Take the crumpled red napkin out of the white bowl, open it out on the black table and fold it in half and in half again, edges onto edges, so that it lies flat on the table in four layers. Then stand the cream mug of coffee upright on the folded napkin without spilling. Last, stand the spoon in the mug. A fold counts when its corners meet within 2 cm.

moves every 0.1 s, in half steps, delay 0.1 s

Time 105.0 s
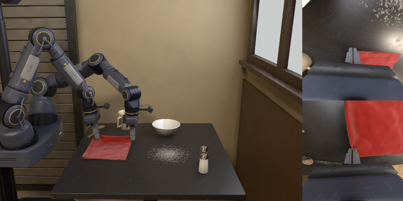C517 R434652586519598498491500400003e383530567 L478653582500600500490500400002e431569640

hold
hold
hold
R497482507 L497482507
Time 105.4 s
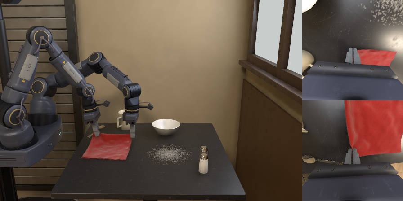C517 R434650586519598498491500400003e382529566 L478650582500600500490500400002e430568640

R496462517503500501500 L498462515
R495436526504500500500 L497434525497500499500
R496422531504500500500 L494420532
R496410535504500500500 L494408536496500500500
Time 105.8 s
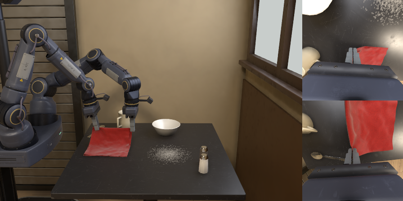C517 R434641589519598500491502400003e378526563 L477641585500600499490499400002e428564643

R495404538504500500500 L495402538e477464538
R496402540506500501500 L496400540
R496402540506500501500 L496400540497500499500
R494410536504500500500 L495408538
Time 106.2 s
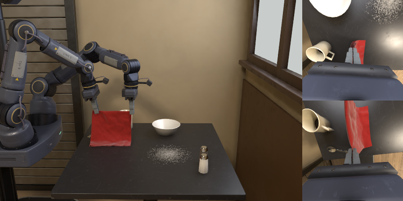C517 R434621597519598504491505401003e370522556 L477622593500600497490497401002e423556650

R494422532504500500500 L494420532497500502500
R496442524504500500500 L495442522498500501500
R500462514 L498460513
R497482507 L499480506
